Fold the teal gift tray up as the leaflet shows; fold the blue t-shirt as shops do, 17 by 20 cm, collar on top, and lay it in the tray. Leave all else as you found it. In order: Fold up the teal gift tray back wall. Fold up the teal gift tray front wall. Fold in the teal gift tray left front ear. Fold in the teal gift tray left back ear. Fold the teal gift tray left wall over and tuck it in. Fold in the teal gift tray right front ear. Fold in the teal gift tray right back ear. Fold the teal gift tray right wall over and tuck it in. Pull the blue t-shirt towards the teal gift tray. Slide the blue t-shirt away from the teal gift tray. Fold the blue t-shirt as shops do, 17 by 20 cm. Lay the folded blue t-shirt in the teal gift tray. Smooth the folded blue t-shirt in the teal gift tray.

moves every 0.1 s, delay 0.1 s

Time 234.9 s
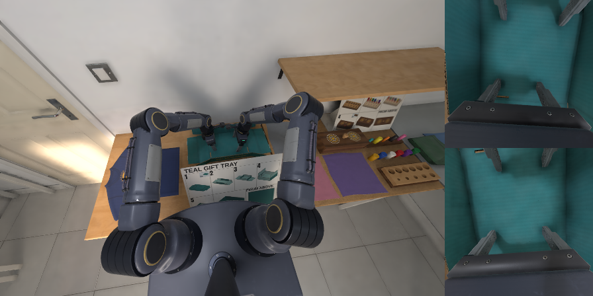C558 R523701381479598497486500599100e567587338 L490699380520598502515499401076e444590328 E492558

L499463494498497500464
L499464495498497499500
L498467494497496499466
L492479481496495501500
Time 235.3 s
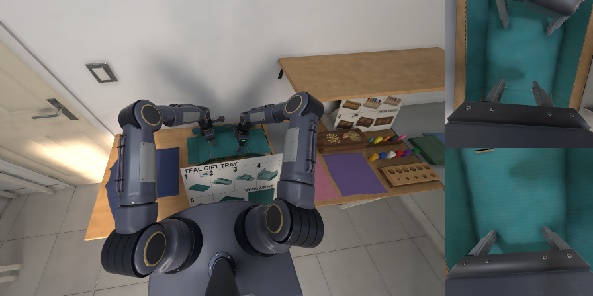C558 R523701381479598497486500599100e567587338 L489684378521598500520496402045e441580324 E492558

L488491466495493503487
L485498459495491504500
L484501459495491504493
L483502458495491503500
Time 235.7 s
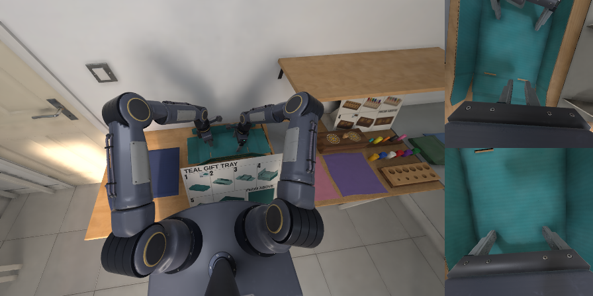C558 R523701381479598497486500599100e567587338 L484680364517598496531491405018e439570319 E492558

L483502456495491503492
L484501455495491503500
L485500457494491504491
L483500456494491504500
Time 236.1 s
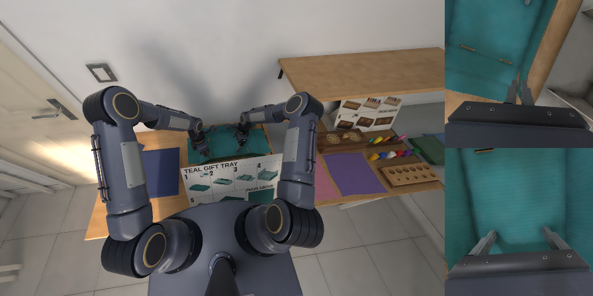C558 R523701381479598497486500599100e567587338 L477681346513599491544486411002e437562313 E492558

L484501459495492503500
L489509473497495502500
L496519491
L499526500
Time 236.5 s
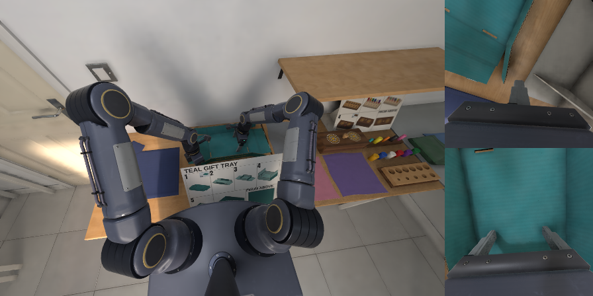C558 R524701381479598497486500599100e567588338 L472684333511599487553483417000e438560312 E492558

L498526504
L493516514
L488505526
L487500532
